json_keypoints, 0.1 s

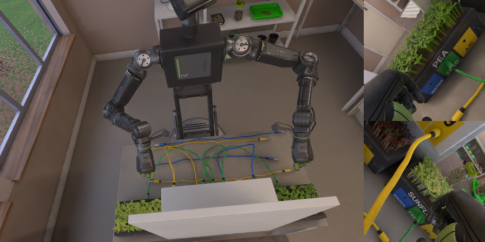R 495 -252 146, 3 -18 -98, 99 16 1, 12, tips 18 28 106, 18 66 108, 6 44 74, -10 40 66, -21 40 59. L 509 411 112, 4 18 -98, -98 21 0, 12, tips 17 -28 107, 17 -66 108, 6 -43 74, -10 -41 66, -22 -39 60. Base. Camera 830 -43 1035, -56 -4 -83, 7 99 -10
{"right": {"points": [491.2, -229.9, 264.0, 479.4, -254.3, 146.0, 511.2, -249.3, 146.2], "thumb": [17.7, 27.6, 106.3], "index": [17.6, 66.0, 107.8], "middle": [6.5, 43.5, 74.2], "ring": [-10.2, 40.2, 66.2], "little": [-21.2, 39.6, 59.4]}, "left": {"points": [504.0, 389.9, 230.1, 493.3, 414.6, 112.1, 524.4, 408.0, 112.1], "thumb": [17.1, -27.8, 106.8], "index": [17.4, -66.0, 107.6], "middle": [6.4, -43.2, 74.3], "ring": [-10.0, -40.7, 65.6], "little": [-21.5, -39.2, 59.6]}, "base": [0.0, 0.0, 0.000]}

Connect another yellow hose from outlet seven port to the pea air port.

{"right": {"points": [495.9, -229.0, 232.5, 481.6, -252.1, 114.5, 513.8, -252.0, 115.0], "thumb": [17.8, 27.5, 106.3], "index": [17.6, 65.8, 107.8], "middle": [6.5, 43.3, 73.9], "ring": [-10.2, 40.1, 66.1], "little": [-21.7, 39.6, 58.8]}, "left": {"points": [509.3, 388.9, 213.0, 495.4, 411.9, 95.0, 527.1, 409.6, 95.1], "thumb": [17.2, -27.3, 106.6], "index": [17.3, -66.6, 107.2], "middle": [6.1, -43.5, 74.2], "ring": [-10.1, -40.7, 65.4], "little": [-21.1, -39.4, 58.7]}, "base": [0.2, -0.1, -0.001]}
